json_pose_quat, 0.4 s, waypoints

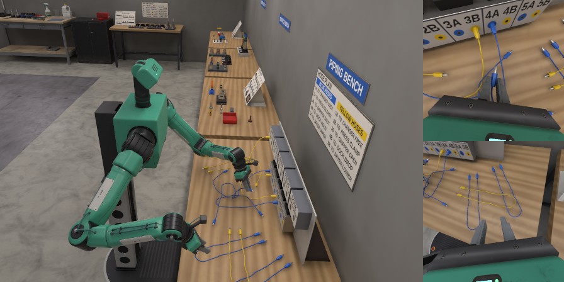R 383 -554 216, 55 27 -79, 43 -90 0, 33. L 611 -43 111, 38 -20 -91, -46 -89 0, 13. Base. Camera 387 -1402 1184, 1 87 -50, 100 1 3
{"right": {"position": [0.383, -0.554, 0.216], "rotation": [0.073, -0.923, -0.209, -0.316], "gripper": 0.033}, "left": {"position": [0.611, -0.043, 0.111], "rotation": [0.054, 0.948, -0.232, 0.211], "gripper": 0.013}, "base": [0.000, 0.000, 0.000]}

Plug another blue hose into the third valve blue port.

{"right": {"rotation": [0.073, -0.923, -0.208, -0.316]}, "left": {"position": [0.657, 0.000, 0.096], "rotation": [0.008, 0.976, -0.035, 0.215], "gripper": 0.000}}
